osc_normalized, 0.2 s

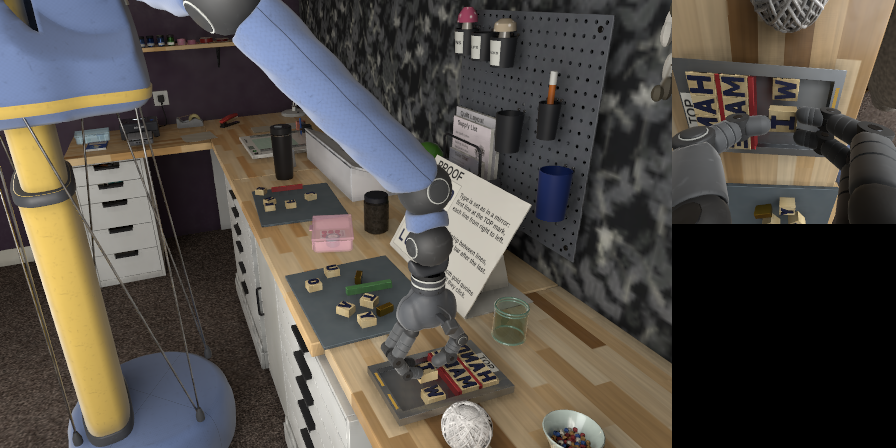R 457 -936 795, 0 0 -100, -99 15 0, 28, tips 0 -27 159, 15 23 160, -15 23 161. Base. Camera -36 -1573 1460, 41 82 -41, 89 -46 -4

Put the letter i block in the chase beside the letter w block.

[-0.007, -0.003, -0.054, 0.000, 0.000, -0.007, 0.83, 0.000, 0.000, 0.000, 0.000, 0.000, 0.000, 0.000, 0.000, 0.000, 0.000, 0.000, 0.000]
